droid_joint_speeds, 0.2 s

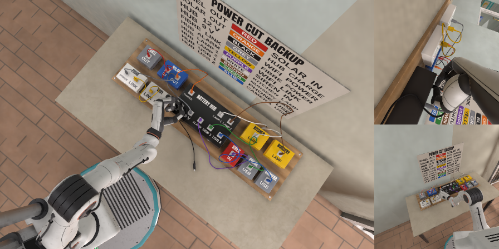R joints -18 35 123 -2 -64 -53, 709 246 92, 95 -7 -32, 7 100 1, 0, tips 22 54 155, 26 78 157, 9 64 89, -14 61 80, -31 60 72. Torso joints 487. Base. Camera 592 -3 1277, 7 13 -99, 86 -51 0

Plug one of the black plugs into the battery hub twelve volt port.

[0.00, 0.03, 0.00, 0.01, -0.02, 0.00, 1.00, 0.000, 0.000, 0.000, 0.000, 0.000, 0.000, 0.000, 0.000, 0.000, 0.000, 0.000, 0.000, 0.000, 0.000, 0.000, 0.000, 0.000, 0.000, 0.00]
